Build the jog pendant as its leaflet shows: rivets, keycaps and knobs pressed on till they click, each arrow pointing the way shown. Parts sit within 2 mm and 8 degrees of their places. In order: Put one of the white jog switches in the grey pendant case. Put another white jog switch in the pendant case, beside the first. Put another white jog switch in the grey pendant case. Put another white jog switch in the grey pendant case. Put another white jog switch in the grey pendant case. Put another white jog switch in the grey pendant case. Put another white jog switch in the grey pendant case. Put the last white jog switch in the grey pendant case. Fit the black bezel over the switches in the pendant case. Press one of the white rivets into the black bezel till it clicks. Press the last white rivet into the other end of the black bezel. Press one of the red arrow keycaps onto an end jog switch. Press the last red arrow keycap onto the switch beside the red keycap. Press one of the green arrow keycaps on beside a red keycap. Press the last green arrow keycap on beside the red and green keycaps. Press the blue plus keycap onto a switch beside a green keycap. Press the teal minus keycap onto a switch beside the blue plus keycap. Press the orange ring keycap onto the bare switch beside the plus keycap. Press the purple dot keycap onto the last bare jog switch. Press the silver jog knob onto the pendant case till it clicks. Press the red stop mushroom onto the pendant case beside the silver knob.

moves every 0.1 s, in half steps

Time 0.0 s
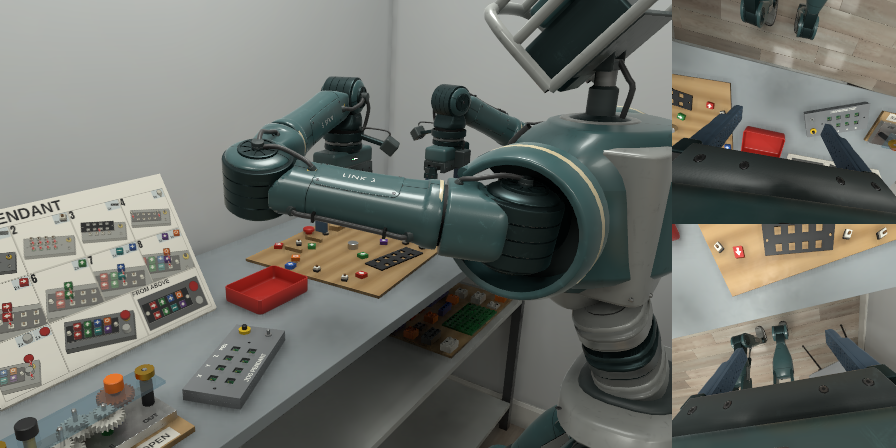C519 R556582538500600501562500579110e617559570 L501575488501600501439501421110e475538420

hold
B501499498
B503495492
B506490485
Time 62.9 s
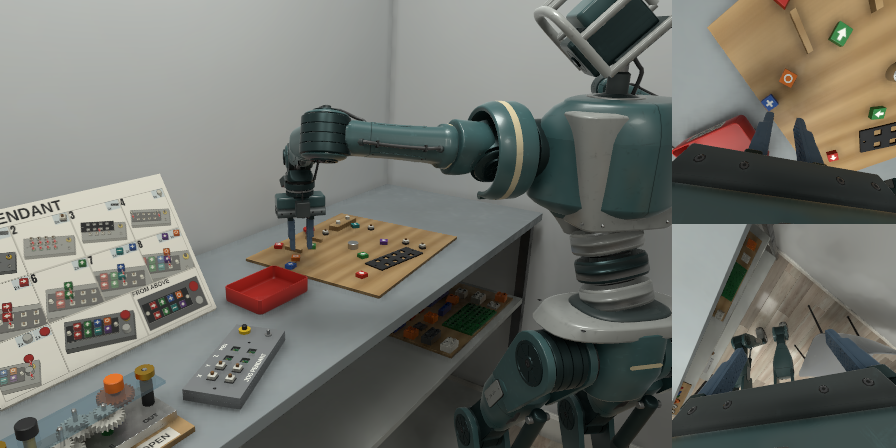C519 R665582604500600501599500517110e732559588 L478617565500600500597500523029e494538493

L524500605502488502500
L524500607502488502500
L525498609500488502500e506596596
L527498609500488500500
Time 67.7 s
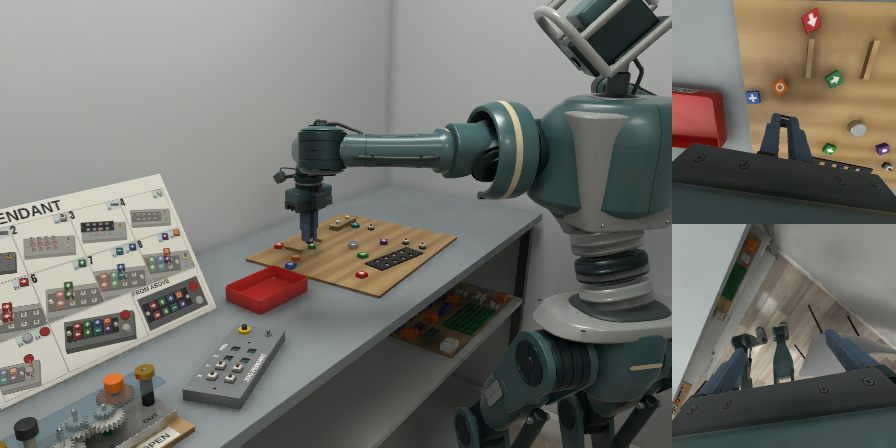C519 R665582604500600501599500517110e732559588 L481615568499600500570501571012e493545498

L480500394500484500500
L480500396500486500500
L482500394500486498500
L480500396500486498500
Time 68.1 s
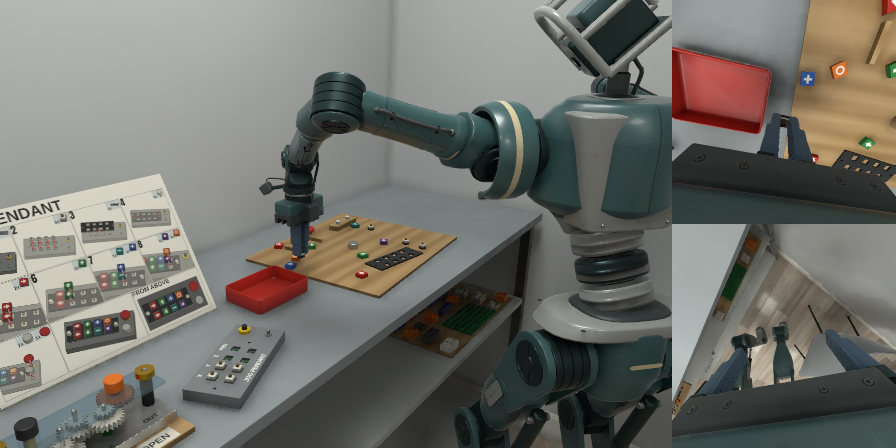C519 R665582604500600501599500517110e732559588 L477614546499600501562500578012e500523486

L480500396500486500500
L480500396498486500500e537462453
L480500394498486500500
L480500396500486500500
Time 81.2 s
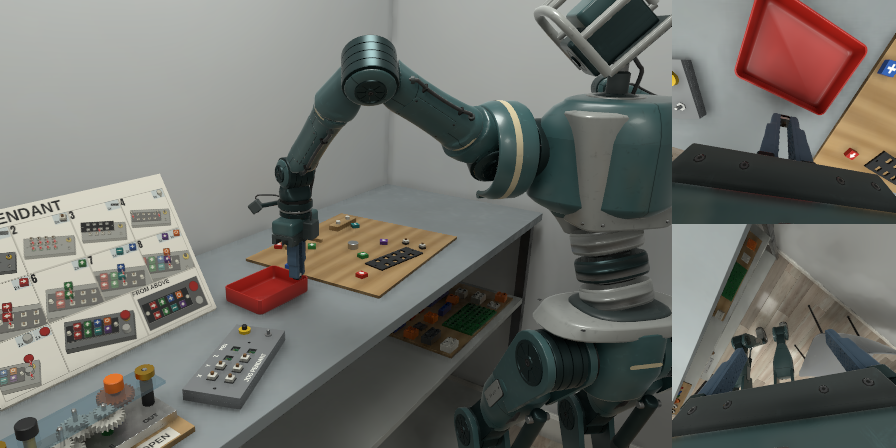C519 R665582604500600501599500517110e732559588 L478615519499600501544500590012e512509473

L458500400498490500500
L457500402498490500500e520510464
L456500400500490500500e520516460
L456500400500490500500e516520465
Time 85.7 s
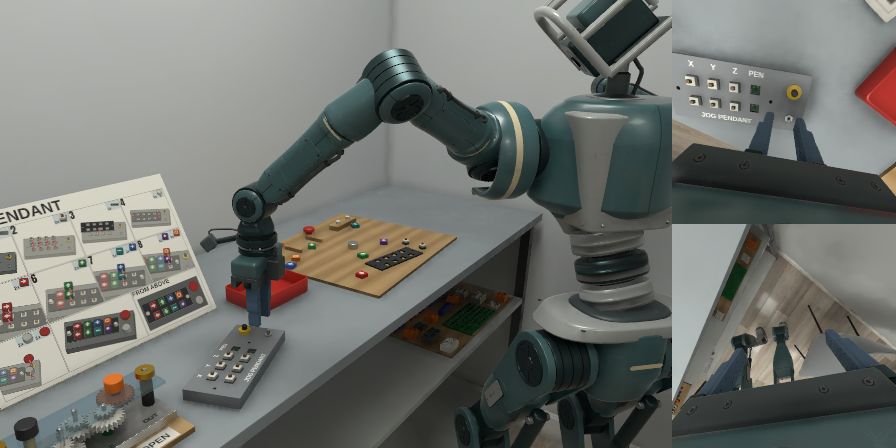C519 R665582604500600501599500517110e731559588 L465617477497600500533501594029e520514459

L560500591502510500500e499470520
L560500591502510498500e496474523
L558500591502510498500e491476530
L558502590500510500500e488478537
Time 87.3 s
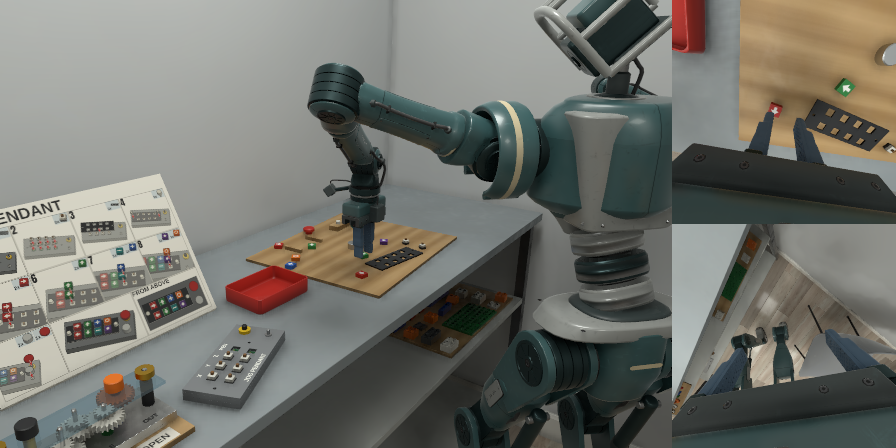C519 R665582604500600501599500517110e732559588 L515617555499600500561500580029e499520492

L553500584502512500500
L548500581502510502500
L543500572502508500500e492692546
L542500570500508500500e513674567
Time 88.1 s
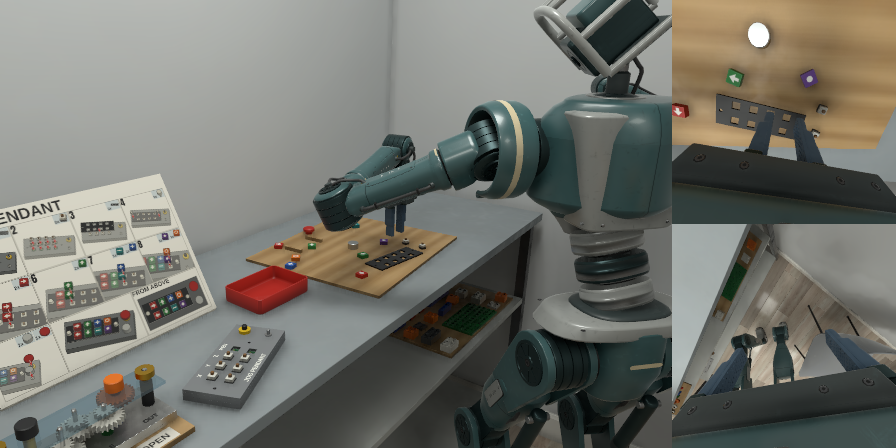C519 R665582604500600501599500517110e732559588 L538617590500600500571500570029e500579523

L552508580502510502500e526496591
L541518564500508500500e526502567
L525526538
L511526516
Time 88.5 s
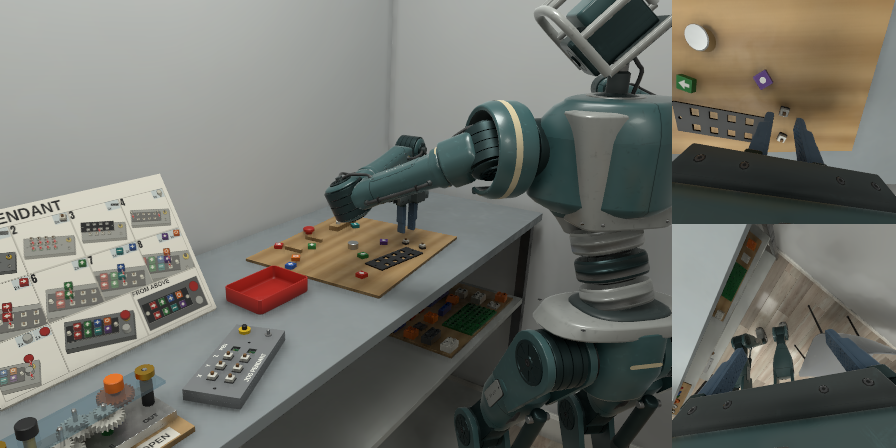C519 R665582604500600501599500517110e732559588 L545620601500600500574500567029e506580539

L503520504
L500510500
L500504500
hold
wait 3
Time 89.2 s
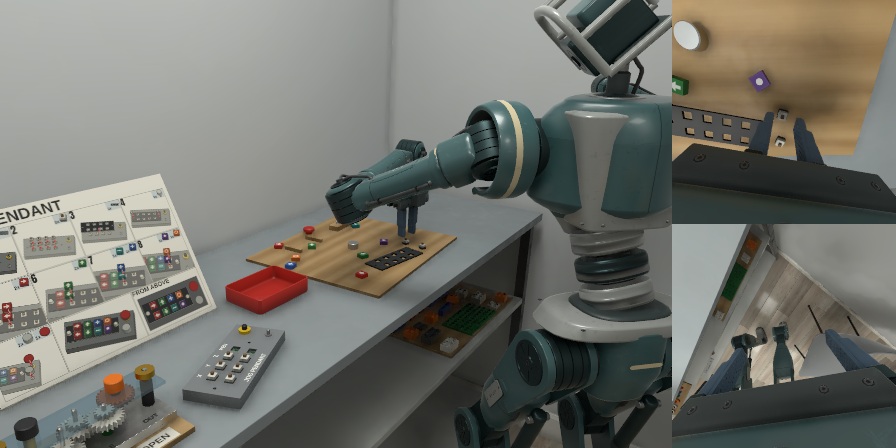C519 R665582604500600501599500517110e732559588 L545623602500600501574500567029e506581539

L498506498500502500500
L498512498500504500500
L498520498
L498522498
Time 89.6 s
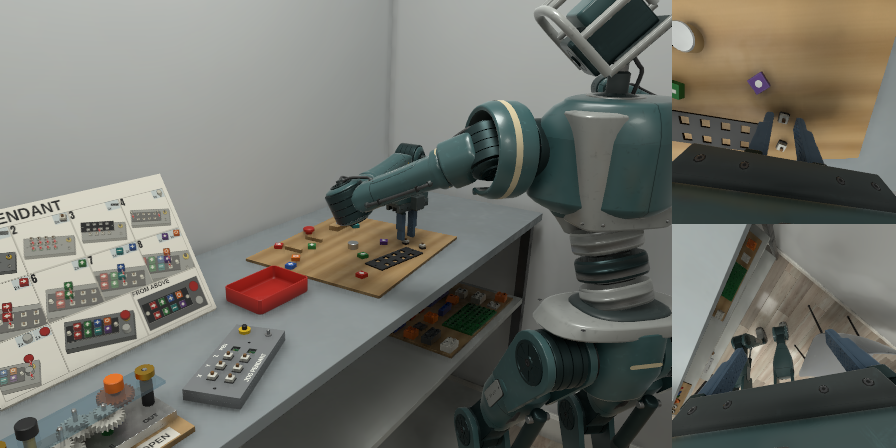C519 R665582604500600501599500517110e732559588 L545625602500600501576500566029e506581538

L500516500
L500510500
hold
hold
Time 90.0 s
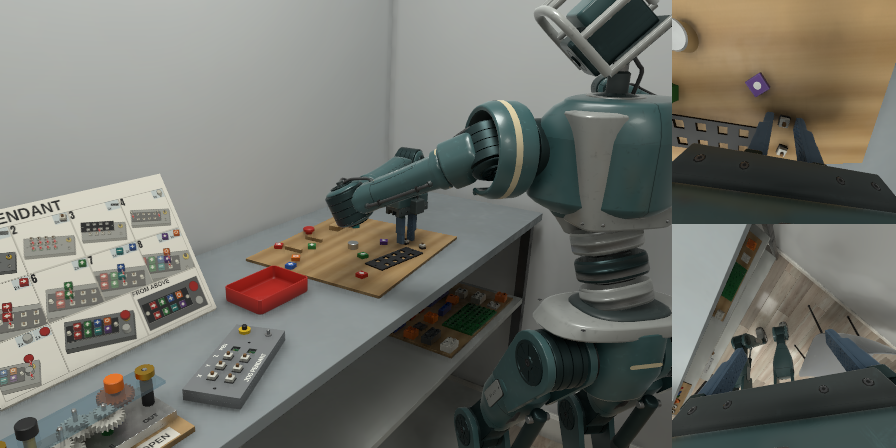C519 R665582604500600501599500517110e732559588 L544628601500600501576500566029e506582537

L500498500500500500471
hold
hold
hold
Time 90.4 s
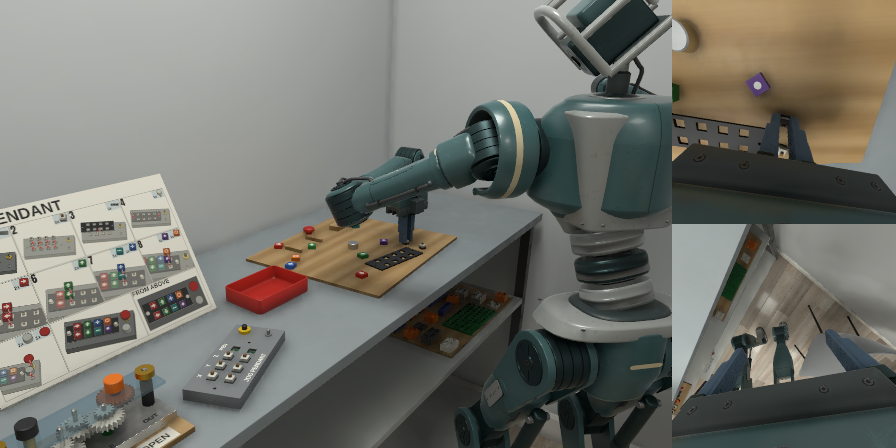C519 R665582604500600501599500517110e732559588 L544628601500600501575500566013e506582537

hold
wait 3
L500490500
L500476498
L494452491
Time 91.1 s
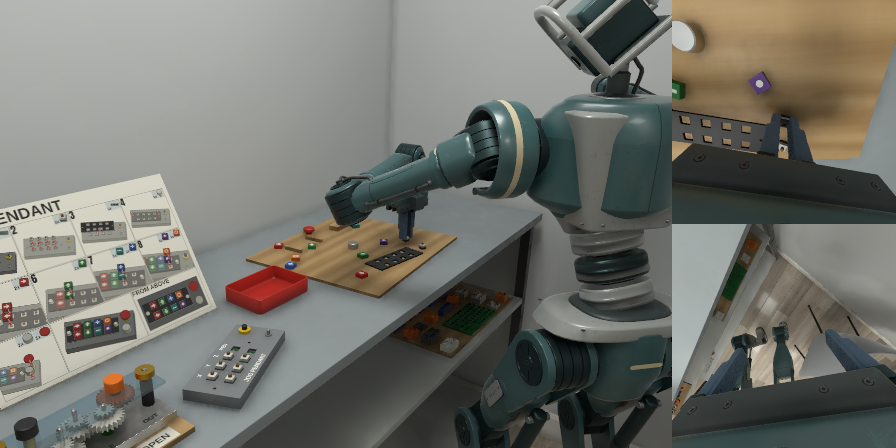C519 R665582604500600501599500517110e732559588 L544624601500600501576500566012e506581538

L486436480500498502500
L472446454500494502500
L457470428500492500500
L446488412498488498500
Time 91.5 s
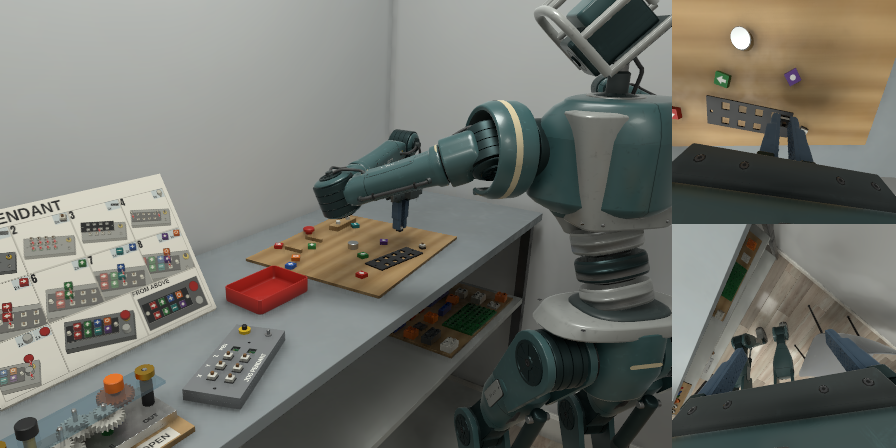C519 R665582604500600501599500517110e732559588 L537615590499600502572500569012e500575529

L444496408498488498500
L445500406498488500500
L445502404498488500500
L443502404500488500500
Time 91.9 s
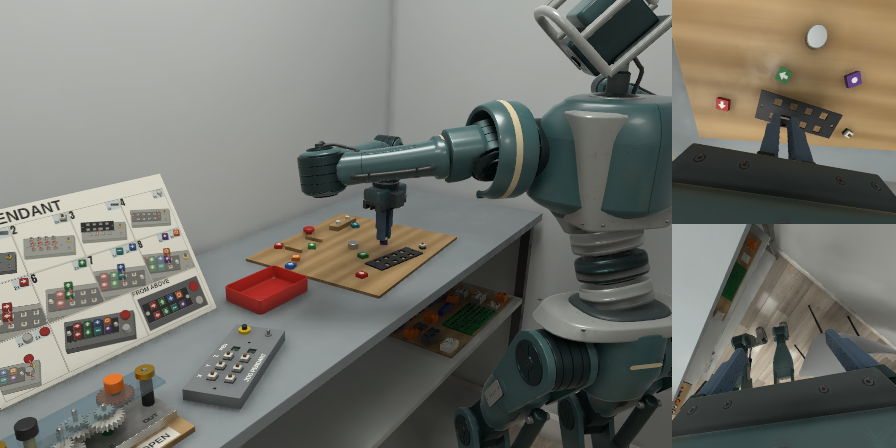C519 R665582604500600501599500517110e732559588 L526615570499600501566500575012e493557506

L443500406500488498500
L443498404500488498500e534350413
L443498406500488500500
L443500406500488500500
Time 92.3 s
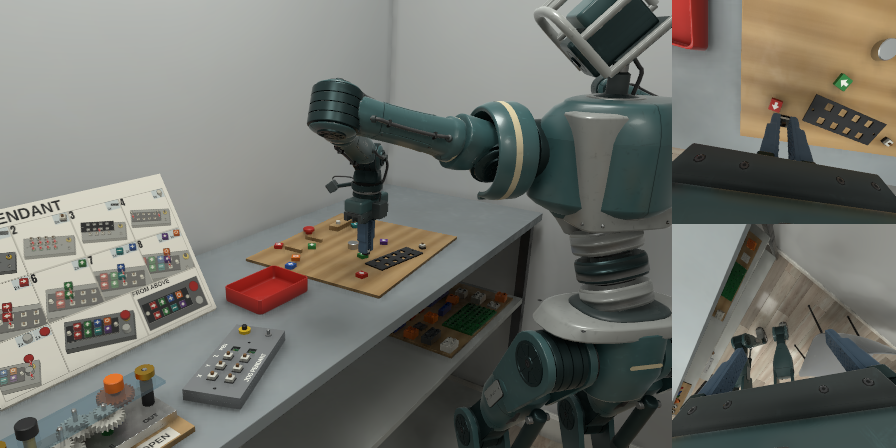C519 R665582604500600501599500517110e732559588 L515614552499600501560500580012e499526487

L443500406498488500500
L441500407498488500500
L443500406500488500500
L444500408500488500500
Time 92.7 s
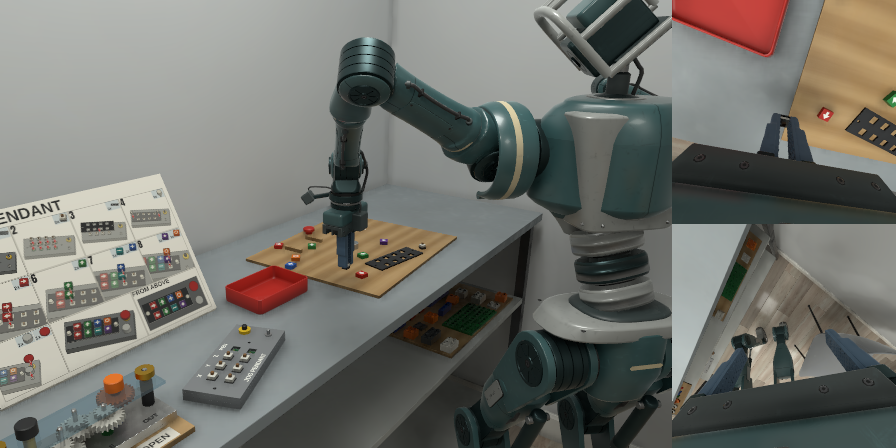C519 R665582604500600501599500517110e732559588 L503614532499600501553500585012e510510475

L444500408500488500500e545474454
L444500408498488500500e539488457
L443500406498488500500e536494459
L441500407498488500500e532500462
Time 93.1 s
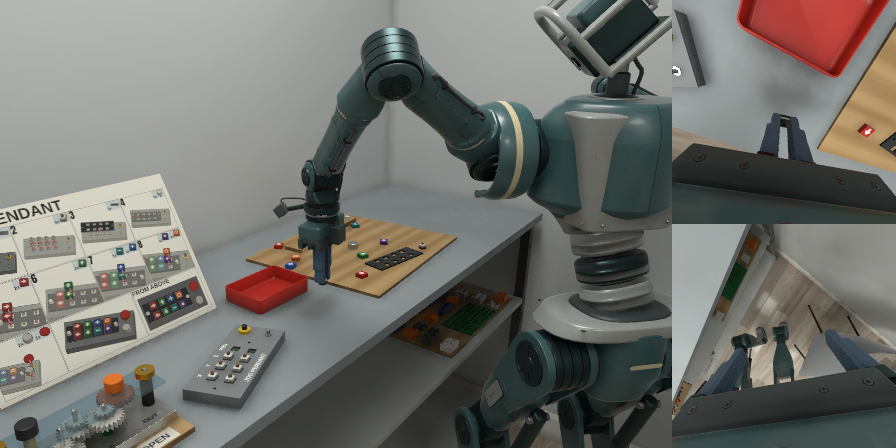C519 R665582604500600501599500517110e732559588 L489614510499600501544500590012e519507466

L441500407500488500500
L443500406500488500500
L443500406498488500500
L443500406498488502500
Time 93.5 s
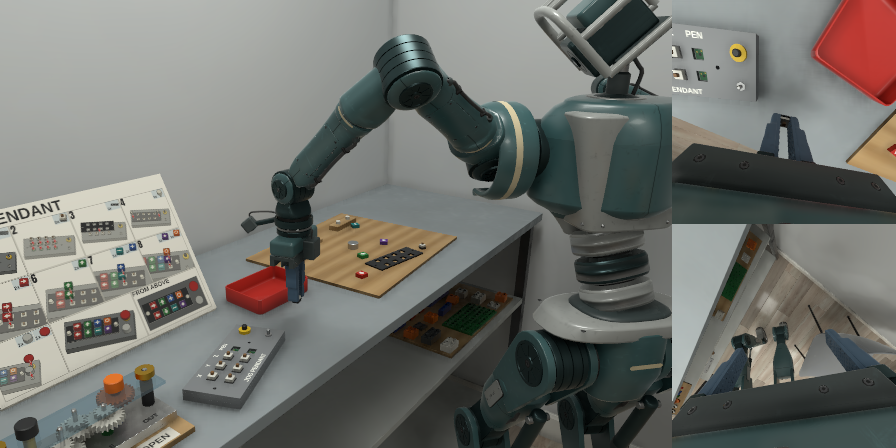C519 R665582604500600501599500517110e732559588 L477614490499600500536500593012e524509459

L441500407500488502500
L441500407500488500500e505534471
L444504410498490500500e498538476
L450514421498490500500
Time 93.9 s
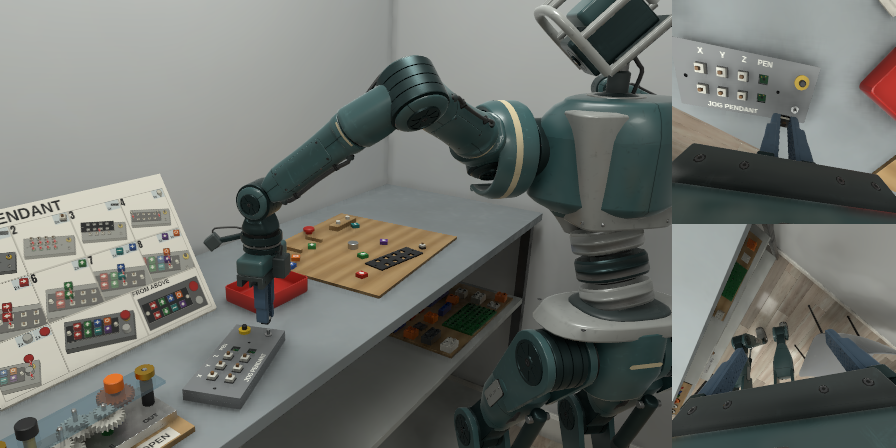C519 R665582604500600501599500517110e732558588 L465615470499600500528500596012e526516453

L461522438498492500500
L476528464
L489530486
L498522498
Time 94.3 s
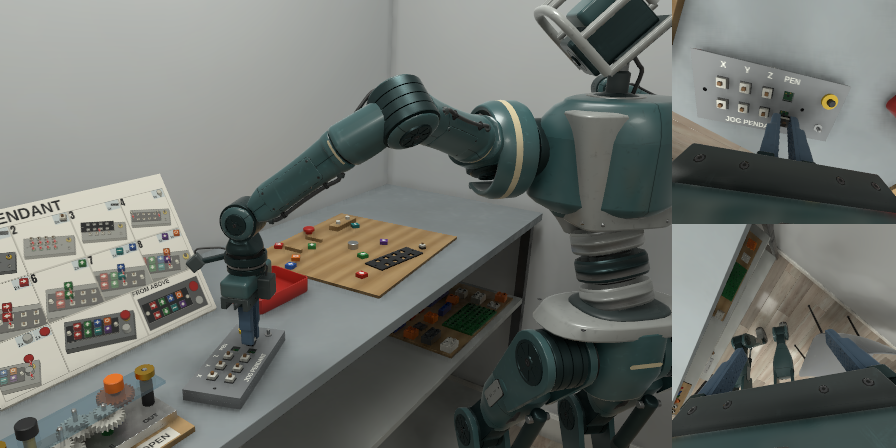C519 R665582604500600501599500517110e732559588 L461620463499600500525501597012e522522452

L500512500
hold
hold
L500500500
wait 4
L500504500
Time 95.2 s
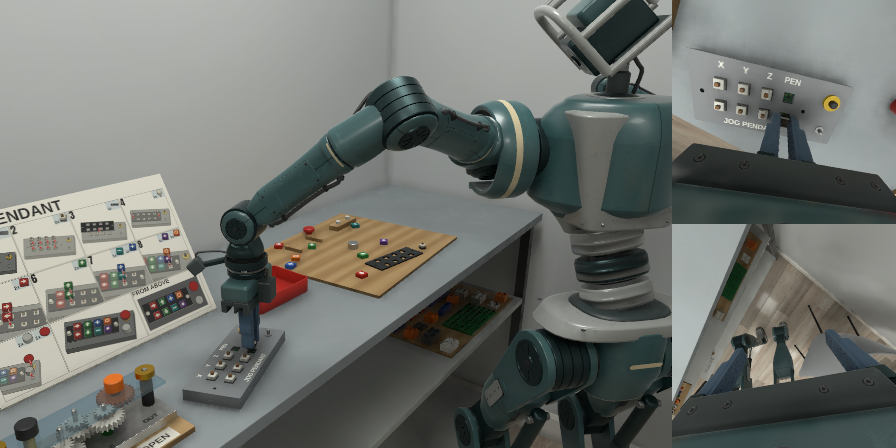C519 R665582604500600501599500517110e732559588 L461622463498600500525501597012e522523453

L500508500
L500510500
L500508500
L500508500
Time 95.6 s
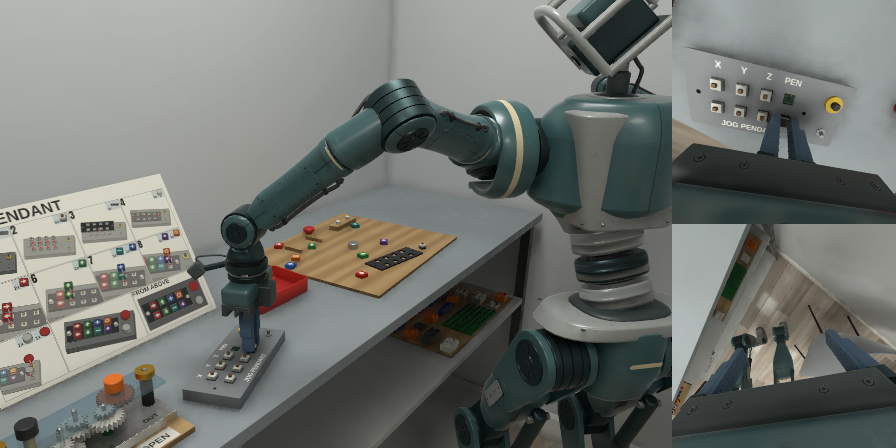C519 R665582604500600501599500517110e732559588 L461624463498600500525501597012e521524453

L500508500
L500506500
hold
hold
L500502500500498500515
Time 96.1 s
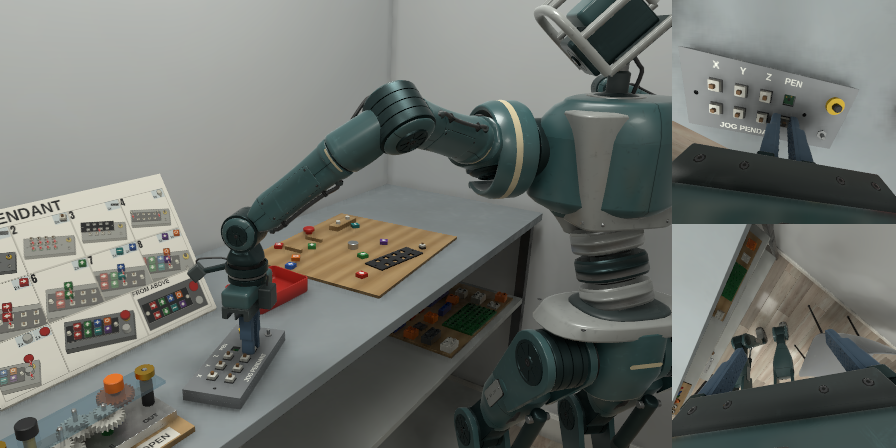C519 R665582604500600501599500517110e732559588 L461625463498600500525501597012e521524453

L500500500500498500508
hold
L500500500
hold
hold
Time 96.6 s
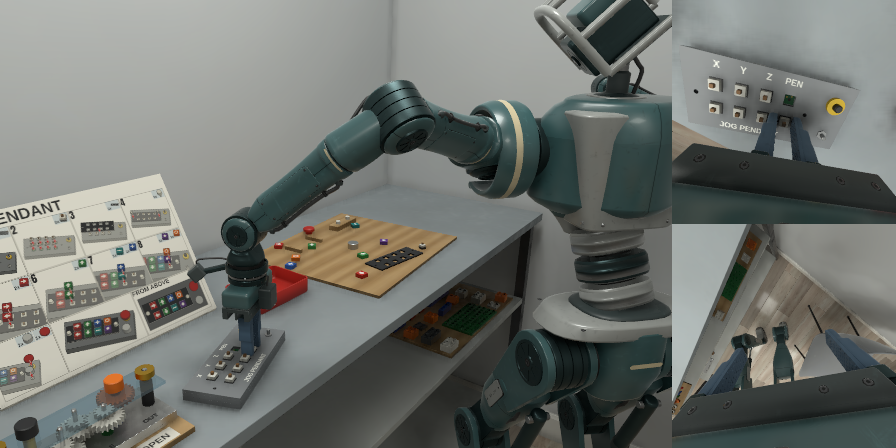C519 R665582604500600501599500517110e732559588 L461625463498600500524501597020e521524453

L500490500
L500478502
L505464505500502500500
L511460514500504500509
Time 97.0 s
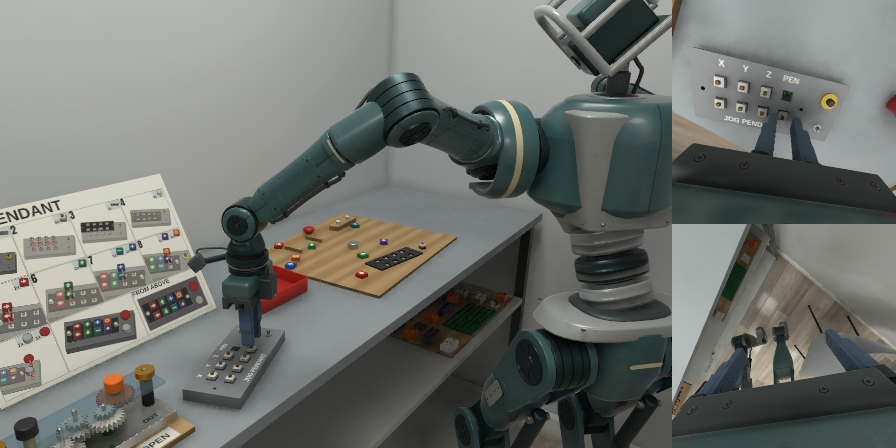C519 R665582604500600501599500517110e732559588 L462619464498600499525501597021e522522453

L529472538500506500500
L547488563502510500500e515472504
L558498579502514500500e512470508
L561500585500514500500e505468515
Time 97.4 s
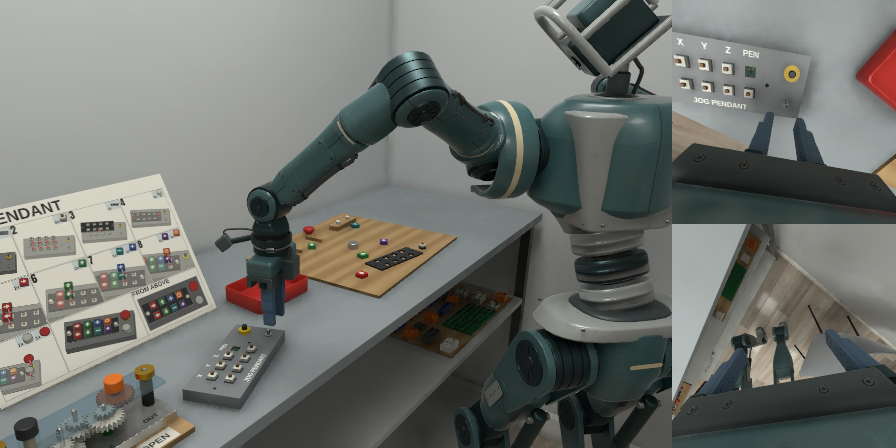C519 R665582604500600501599500517110e732559588 L472617478498600500533501594029e526515454

L564500587500514498500
L564500589500514498500
L564500587500514500500
L564500587502516500500
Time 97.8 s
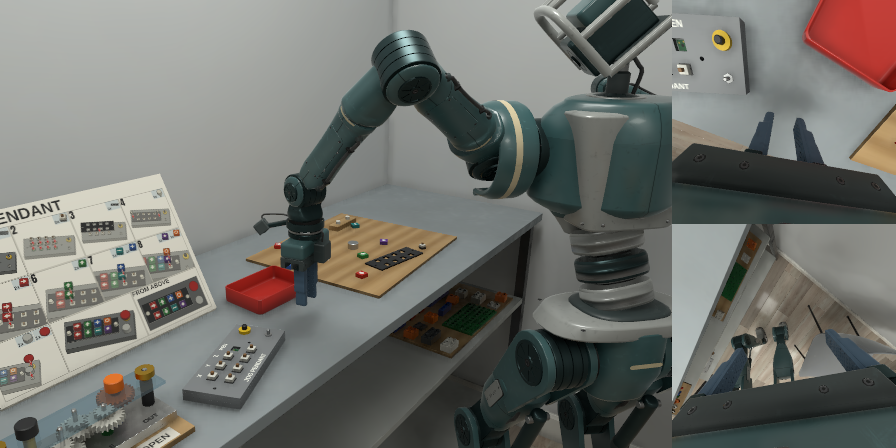C519 R665582604500600501599500517110e732559588 L485617496498600499543501590029e524508460

L564500587502516500500e483488529
L564500589500514498500e475492533
L564500589500514498500e470500536
L563500587500514500500e466506536
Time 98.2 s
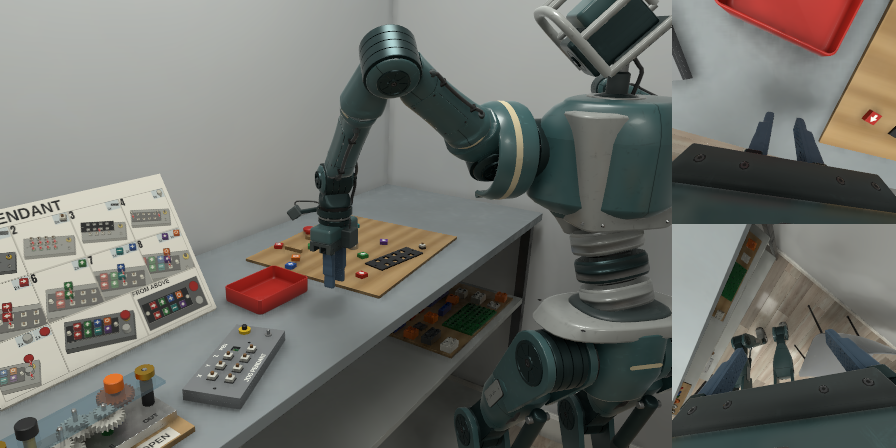C519 R665582604500600501599500517110e732559588 L499617515499600500553501585029e519506468

L564500587502514500500
L564500589502516500500
L562500587500516500500
L562500587500514500500
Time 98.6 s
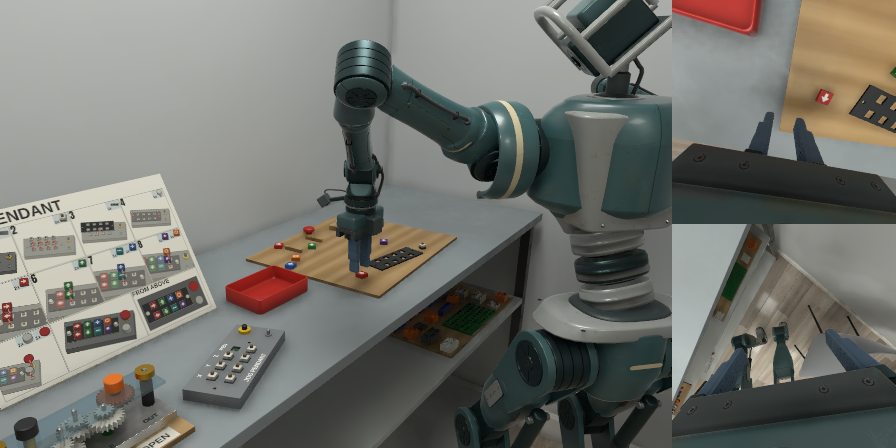C519 R665582604500600501599500517110e732559588 L512617534499600500562501578029e509511476

L562500587500514500500
L562500587502516500500
L562500589502516500500
L562500589500514500500
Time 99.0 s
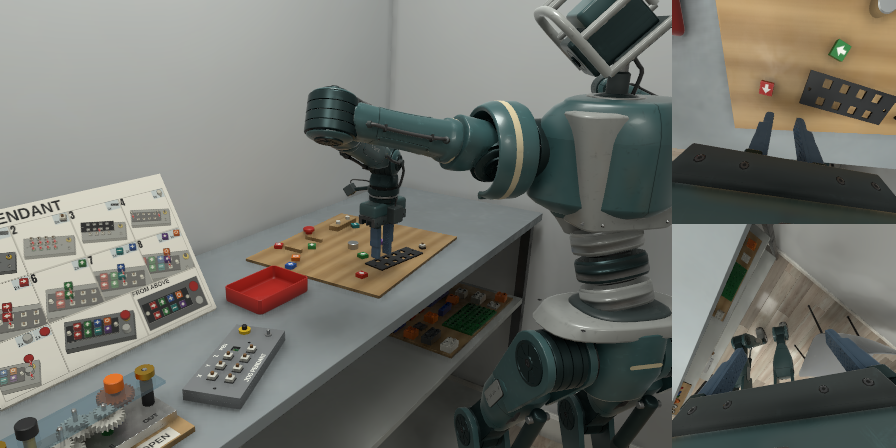C519 R665582604500600501599500517110e732559588 L526617553499600501570501571029e497529489

L562500589500514500500
L562500589502516500500
L564500590502516500500e508652608
L564500589500516500500e526628617
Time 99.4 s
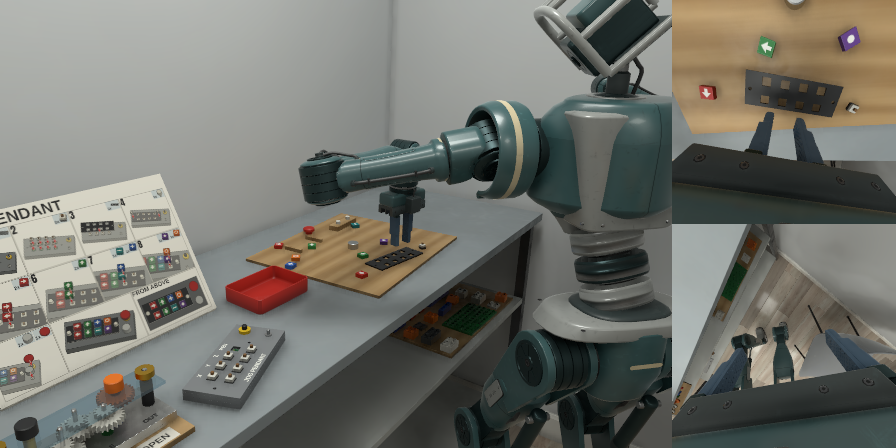C519 R665582604500600501599500517110e732559588 L539617572499600501577500563029e493562509

L564500589500516500500e541602619
L563502587500514500500e548576614
L558510579500514500500e545546598
L550518567502512500500e536520577
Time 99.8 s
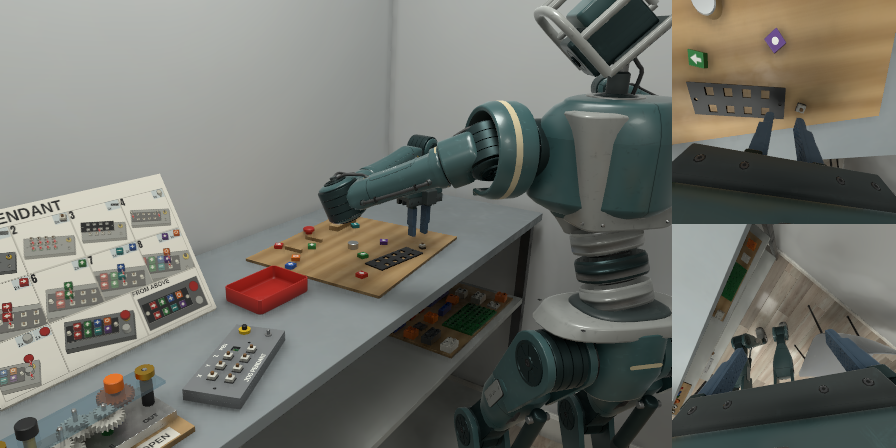C519 R665582604500600501599500517110e732559588 L552618590500600500584500555029e503579533

L529524540502506500500e519506541
L513526516502502500500
L503520504
L500514500
